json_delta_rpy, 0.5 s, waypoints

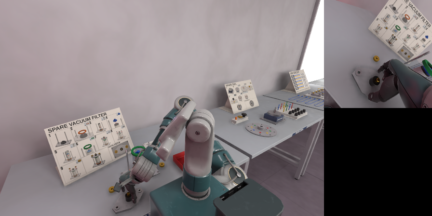R 336 117 38, -1 0 -100, 97 26 -1, 46, tips 15 6 125, 15 89 127, 7 43 73, -10 40 65, -21 39 58. Base. Camera -204 253 657, 80 -47 -37, -51 -86 -2

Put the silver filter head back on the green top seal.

{"arm": {"position": {"x": 0.3, "y": -0.5, "z": -5.7}, "grip": 0.44, "thumb": {"thumb_x": 0.1, "thumb_y": 0.9, "thumb_z": -0.9}, "index": {"index_x": -0.1, "index_y": -0.3, "index_z": -1.2}, "middle": {"middle_x": 0.0, "middle_y": -0.1, "middle_z": 0.7}, "ring": {"ring_x": -0.9, "ring_y": 0.0, "ring_z": 1.5}, "little": {"little_x": 0.2, "little_y": -0.8, "little_z": 1.0}}, "base": {"forward": 0.2, "left": -0.1, "turn_left": 0.0}}
